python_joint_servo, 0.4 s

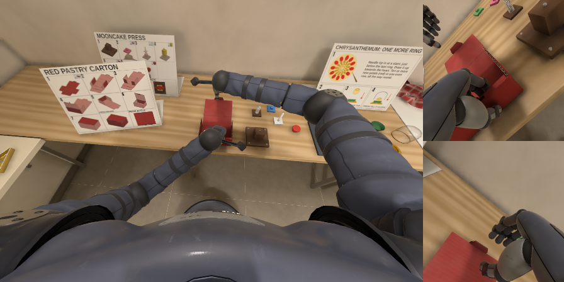R joints 74 16 -89 78 29 -67 78, 679 -29 117, 18 -1 -98, 98 -6 18, 39, tips 15 19 125, 21 74 125, 4 73 126, -12 75 122, -28 77 110. L joints 19 7 -53 110 -4 -87 40, 438 -37 31, 0 0 -100, -97 26 0, 4, tips 16 -45 123, 22 -65 125, 4 -63 125, -13 -60 121, -28 -63 109. Torso joints 720. Base. Camera 115 0 614, 50 0 -87, 0 -100 0
right.servo_j([1.290, 0.285, -1.556, 1.355, 0.508, -1.171, 1.365])
right.gripper.move(0.039)
right.move_thumb(0.015, 0.019, 0.125)
right.move_index(0.021, 0.074, 0.125)
right.move_middle(0.004, 0.073, 0.126)
right.move_ring(-0.012, 0.075, 0.122)
right.move_little(-0.028, 0.077, 0.110)
left.servo_j([0.337, 0.126, -0.922, 1.917, -0.062, -1.517, 0.694])
left.gripper.move(0.004)
left.move_thumb(0.016, -0.045, 0.123)
left.move_index(0.022, -0.065, 0.125)
left.move_middle(0.004, -0.063, 0.125)
left.move_ring(-0.013, -0.060, 0.121)
left.move_little(-0.028, -0.063, 0.109)
torso.move(0.720)
base.move(0.000, 0.000, 0.000)

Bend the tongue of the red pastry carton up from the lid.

right.servo_j([1.298, 0.317, -1.550, 1.409, 0.506, -1.186, 1.365])
right.move_index(0.021, 0.073, 0.126)
right.move_middle(0.004, 0.074, 0.125)
right.move_ring(-0.012, 0.074, 0.121)
left.servo_j([0.337, 0.126, -0.922, 1.914, -0.061, -1.516, 0.693])
left.gripper.move(0.000)
left.move_thumb(0.015, -0.064, 0.114)
left.move_index(0.021, -0.054, 0.122)
left.move_middle(0.004, -0.058, 0.123)
left.move_ring(-0.012, -0.056, 0.120)
